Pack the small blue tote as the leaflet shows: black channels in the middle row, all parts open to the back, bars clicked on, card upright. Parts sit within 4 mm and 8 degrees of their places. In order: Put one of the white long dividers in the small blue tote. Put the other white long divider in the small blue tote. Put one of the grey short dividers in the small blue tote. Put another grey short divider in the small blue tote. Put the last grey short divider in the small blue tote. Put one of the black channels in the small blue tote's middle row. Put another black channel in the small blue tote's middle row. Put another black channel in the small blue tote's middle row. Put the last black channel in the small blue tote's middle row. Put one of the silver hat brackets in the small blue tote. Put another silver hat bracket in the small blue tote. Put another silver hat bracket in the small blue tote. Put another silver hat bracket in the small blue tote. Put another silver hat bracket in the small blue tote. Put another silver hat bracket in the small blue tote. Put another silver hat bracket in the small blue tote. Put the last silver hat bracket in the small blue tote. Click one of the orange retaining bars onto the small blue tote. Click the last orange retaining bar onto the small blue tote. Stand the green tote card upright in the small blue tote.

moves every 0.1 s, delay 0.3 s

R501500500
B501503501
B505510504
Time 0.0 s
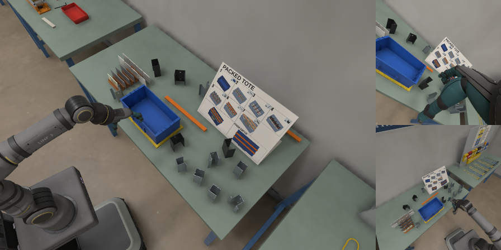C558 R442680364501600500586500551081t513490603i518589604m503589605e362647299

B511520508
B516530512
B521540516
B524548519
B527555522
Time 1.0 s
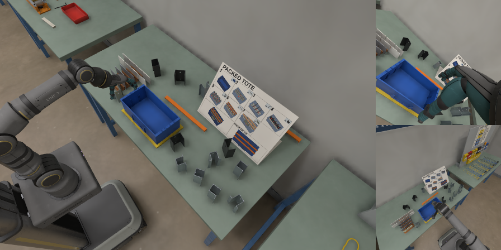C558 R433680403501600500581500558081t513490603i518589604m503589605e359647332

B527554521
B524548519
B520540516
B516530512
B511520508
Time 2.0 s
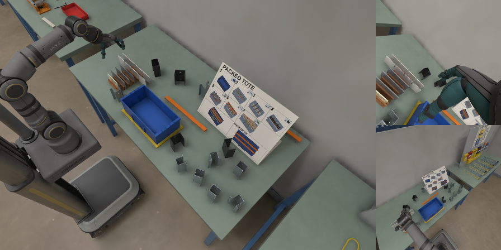C558 R413680463501600500574500568081t513490603i518589604m503589605e348647382

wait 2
R501501502t500504501i500496501m500496500
R502503504t500510501i500490501m500490500
R503507508t500511501i500488501m500488500
R504510512t500513500i500488500m500488500
R506515517t500511500i500489500m500488500
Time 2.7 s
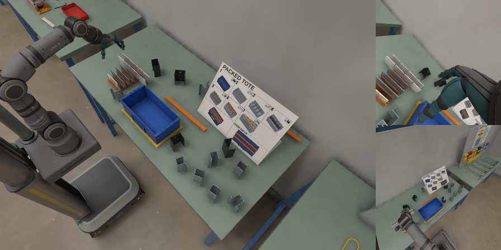C558 R413680463501600500574500568081t513490604i518588605m503589605e348647382

R508518521t500511500i500489500m500488500
R509523525t500513500i500489500m500488500
R509525528t500512500i500489500m500488500
R510527529t500510500i500494500m500493500
R511528529t500503500i500494500m500495500
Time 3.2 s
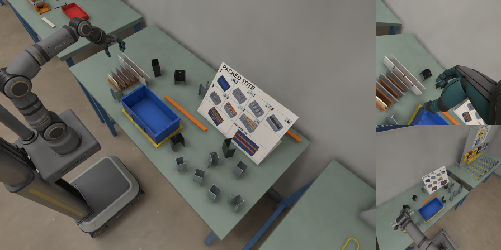C558 R414685468501600500574500568049t513508605i518569606m503570605e351647386

R510528529t500503500m500497500
R509528530t500502499i500496499
R509527530501501500500t501510498i500493498m500496499
R510527530t500501500i500499500m500499500
R510528530i500502501
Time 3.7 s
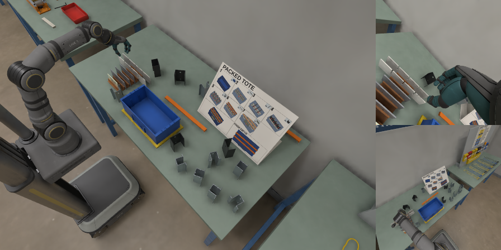C558 R419697481500600499574500568026t513520605i518558606m504558605e359648396

R510529530
R509530527
R510530523
R508531517
R506532512
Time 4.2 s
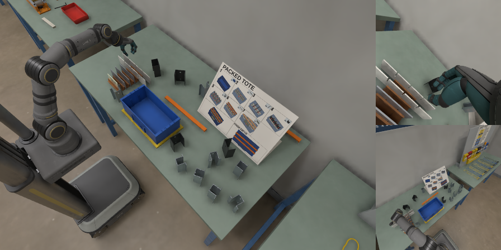C558 R423709494500600500574500567021t513522604i518556606m504556605e367654407

R503532506
R502529502
R500525501
R500520500
R500514500
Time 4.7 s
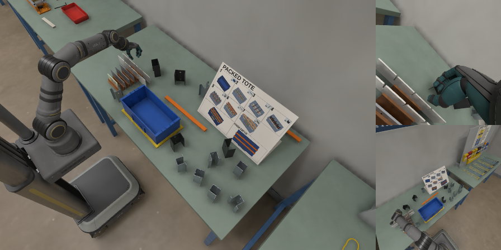C558 R426723502500600500574500567022t513522605i518557606m504556605e371659415

R500508500
R500504500
hold
hold
hold
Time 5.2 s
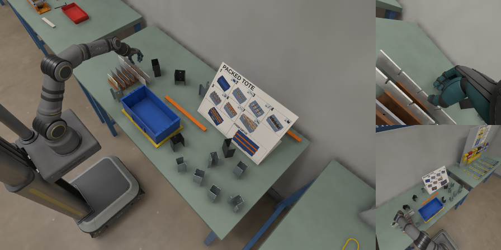C558 R426731502500600500574500567022t513522605i518557606m504556605e372661417

R501501499t500503500i500496500m500497500
R501503499i500496499m500499499
R501506499t501513496i500491497m500496498
R501508500t500503500i500497500m500497500
R501512500t501508498i500495499m500497500
R500514499t501513495i499491497m500496499
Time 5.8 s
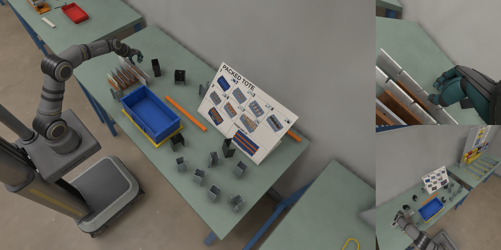C558 R426733502500600500574500567017t513524604i518553605m504555605e372661418

R500515499t500498500i500501500m500501500
R500514500t500502500i500498500m500499500
R501513500499501500500t499491503i501506502m500501501
R501512500t500499501i500501500
R501508499t499494502i500504501
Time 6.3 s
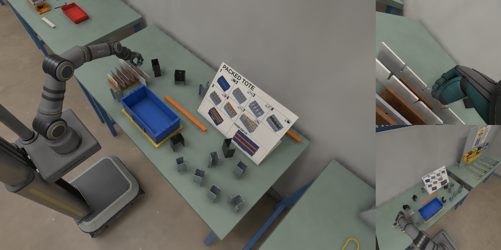C558 R425738502500600500574500567002t513534602i517547604m504551604e372662419

R501505499
Rt500497501
R501501500
hold
hold
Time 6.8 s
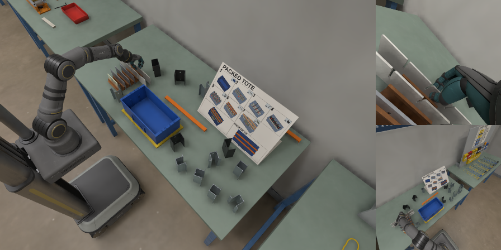C558 R426742502500600499575500566010t513528604i518551605m504551605e372664421

hold
Rt500506500i500496500m500496500
hold
Rt500506500i500495500m500496500
Rt500505500i500495500m500496500
Rt500505500i500495500m500496500
Rt500500499i500495500m500496501
Rt500507497i500496498m500499499
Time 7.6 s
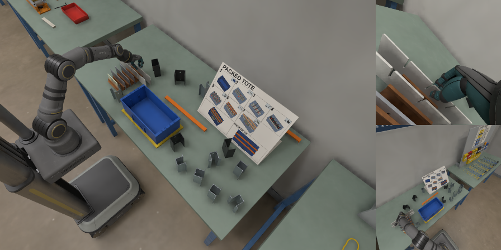C558 R426743503500600499575500566003t513532605i518548605m504548605e373664421

Rt502519492i499489495m500496497
Rt504530485i498484491m500493495
Rt504531483i498481490m501491495
Rt504530484
Rt504529484
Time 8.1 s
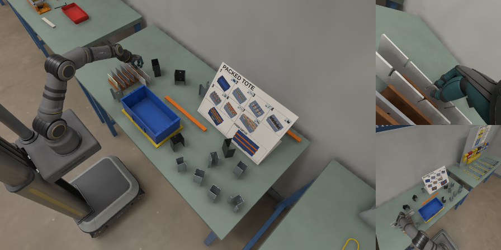C558 R426743503500600499575500566000t513533604i518544605m503545605e373664421

hold
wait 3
R501497499
R501495499
R501492499
R501490499
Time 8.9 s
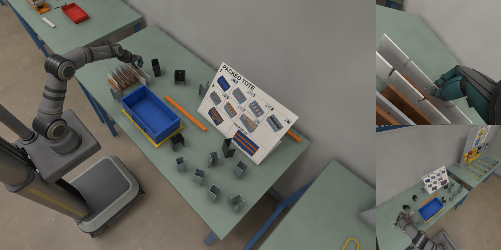C558 R426743502500600499575500566000t513535604i518544605m505545605e372664421

R501487500
R501485500
R501484501
R501483501
R501483501
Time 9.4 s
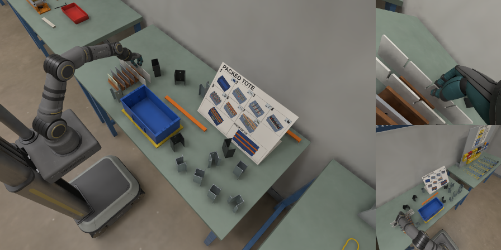C558 R426739503501600499575500566000t513535604i518544605m505545605e372663420

R501484500
R501489500
hold
hold
hold
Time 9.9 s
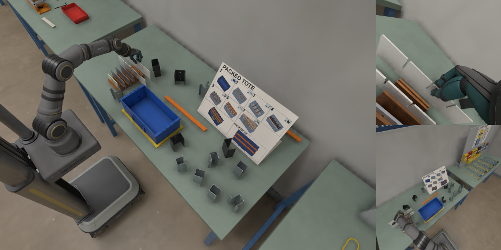C558 R426732503500600499575500566000t513535604i518544605m505545605e372662418

R501497499
R501493499
R501486499
R501481498
R500475498
R499470498
